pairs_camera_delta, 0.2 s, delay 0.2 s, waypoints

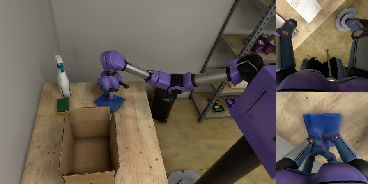R -170 21 1160, -13 68 73, -96 11 -28, 0, tips 0 21 146, 13 -1 180, 0 -24 107, -13 1 180. L 264 486 480, -13 67 73, -21 -74 64, 195, tips 0 110 179, 110 0 179, 0 -110 179, -110 0 179. Camera 940, 13 -67 -73

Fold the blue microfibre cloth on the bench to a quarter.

R: position x=+0 y=+0 z=+2 rotation rx=+0.1 ry=-0.1 rz=+0.0 grip=+1 thumb thumb_x=+0 thumb_y=+8 thumb_z=-8 index index_x=-7 index_y=+0 index_z=-4 middle middle_x=+0 middle_y=-2 middle_z=+5 ring ring_x=+8 ring_y=-1 ring_z=-4 | L: position x=+0 y=+0 z=+0
